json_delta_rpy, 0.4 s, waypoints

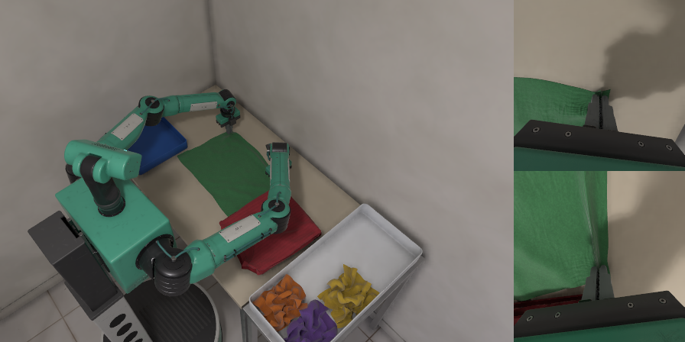R 740 -48 14, 1 0 -100, 99 -12 1, 2. L 789 335 14, 1 0 -100, 99 -13 1, 3. Base. Camera -114 -799 1543, 43 44 -79, 72 -69 0

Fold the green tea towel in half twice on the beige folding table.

{"right": {"position": {"x": -6.8, "y": 0.1, "z": 3.7}, "rotation": {"roll": 0.0, "pitch": 0.6, "yaw": -0.2}, "grip": 0.00}, "left": {"position": {"x": -7.7, "y": 1.6, "z": 3.8}, "rotation": {"roll": 0.1, "pitch": 0.5, "yaw": 0.3}, "grip": 0.05}, "base": {"forward": 0.6, "left": -0.1, "turn_left": 0.0}}
